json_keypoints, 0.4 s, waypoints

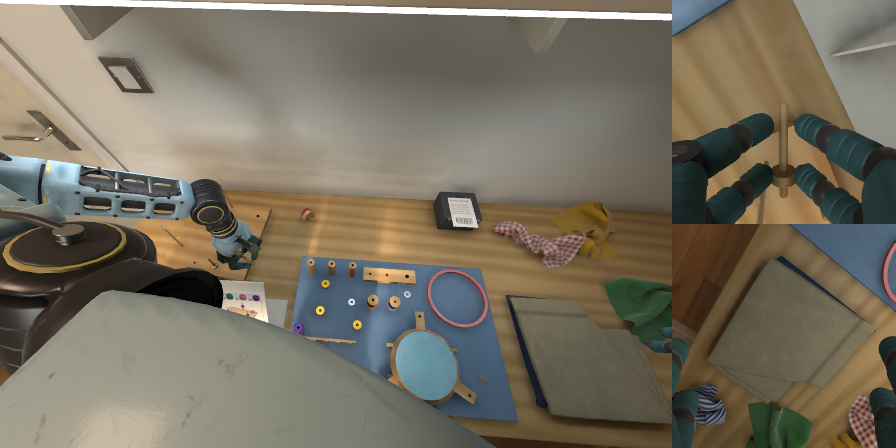R 378 -440 323, 0 0 -100, 50 87 0, 112, tips 19 -66 131, 19 66 131, -19 66 131, -19 -66 131. L 249 380 143, -2 -4 -100, -100 8 2, 12, tips 19 14 131, 19 -14 131, -19 -15 131, -19 14 132. Base. Head 29 57. Camera 113 33 749, 47 26 -84, 48 -88 0
{"right": {"points": [377.3, -440.1, 442.5, 345.0, -496.9, 322.2, 410.5, -382.6, 322.8], "thumb": [18.6, -65.9, 131.1], "index": [18.6, 65.7, 131.2], "middle": [-18.6, 65.7, 131.2], "ring": [-18.6, -65.7, 131.2]}, "left": {"points": [252.3, 385.2, 262.9, 233.5, 381.2, 143.4, 265.1, 378.8, 142.7], "thumb": [18.6, 13.9, 131.2], "index": [18.6, -14.0, 131.1], "middle": [-18.6, -14.6, 131.3], "ring": [-18.6, 14.3, 131.5]}, "base": [0.0, 0.0, 0.000], "head": [0.500, 1.000]}

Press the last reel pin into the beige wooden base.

{"right": {"points": [377.5, -440.4, 442.3, 345.2, -497.0, 321.9, 410.4, -382.6, 322.7]}, "left": {"points": [285.1, 381.2, 275.5, 263.2, 378.5, 156.5, 293.1, 367.1, 155.5], "thumb": [18.6, 14.1, 131.3], "index": [18.6, -13.9, 131.2], "middle": [-18.6, -10.0, 130.0], "ring": [-18.6, 9.8, 130.2]}, "base": [0.5, -0.1, 0.000], "head": [0.499, 0.998]}
